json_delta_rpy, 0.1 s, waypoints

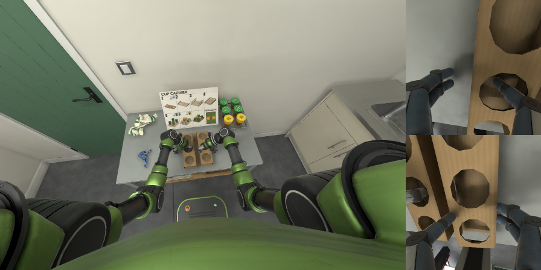R 470 -69 836, -1 22 -98, 5 -97 -22, 71, tips 0 -41 144, 12 47 145, -12 47 145. L 505 96 802, 0 8 -100, 4 -100 -8, 70, tips 0 44 144, 12 -43 145, -12 -42 145. Base. Head -6 60. Camera 97 -9 1716, 50 -5 -87, -10 -99 0

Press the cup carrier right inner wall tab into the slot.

{"right": {"position": {"x": 0.4, "y": 3.9, "z": -1.6}, "rotation": {"roll": -1.9, "pitch": -0.2, "yaw": 0.0}, "grip": 0.43, "thumb": {"thumb_x": 0.0, "thumb_y": 21.2, "thumb_z": -5.0}, "index": {"index_x": 0.0, "index_y": -21.9, "index_z": -2.1}, "middle": {"middle_x": 0.0, "middle_y": -19.7, "middle_z": -1.1}}, "left": {"position": {"x": -2.7, "y": 5.1, "z": -9.9}, "rotation": {"roll": 2.1, "pitch": 0.2, "yaw": 0.0}, "grip": 0.44, "thumb": {"thumb_x": 0.0, "thumb_y": -5.5, "thumb_z": 0.8}, "index": {"index_x": 0.0, "index_y": 0.2, "index_z": 0.0}, "middle": {"middle_x": 0.0, "middle_y": -0.3, "middle_z": 0.0}}, "head": {"pan": -0.9, "tilt": -0.9}}
